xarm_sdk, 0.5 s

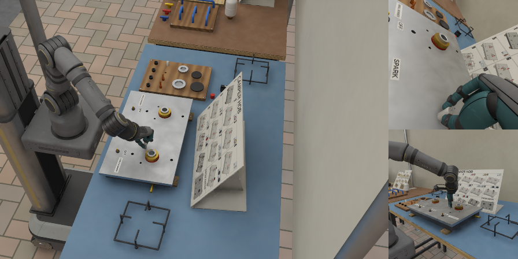R 412 -118 67, -1 0 -100, 71 71 0, 0, tips 10 32 103, 19 48 106, 6 38 52. Base. Camera 713 -1008 1229, -9 65 -76, 98 17 3
arm.set_servo_cartesian([411.6, -117.8, 67.4, -179.8, -0.3, 135.1])
arm.set_gripper_position(0)
arm.move_thumb(10.5, 31.5, 103.4)
arm.move_index(19.0, 47.6, 105.8)
arm.move_middle(5.5, 38.0, 52.5)
base.move(0.0, 0.0, 0.0)

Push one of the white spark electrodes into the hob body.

arm.set_servo_cartesian([411.4, -117.7, 59.9, -179.7, -0.3, 135.1])
arm.move_thumb(17.2, 39.6, 101.6)
arm.move_index(14.8, 38.9, 102.4)
arm.move_middle(5.5, 38.0, 53.4)
